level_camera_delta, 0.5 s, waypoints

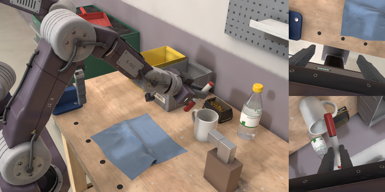R 190 508 796, 71 50 50, -41 -29 87, 16. L -225 501 790, 0 100 0, 53 0 -84, 110. Camera 1582, 0 55 84, 100 0 0

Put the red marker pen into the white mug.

R550491514483487462497 L500500500
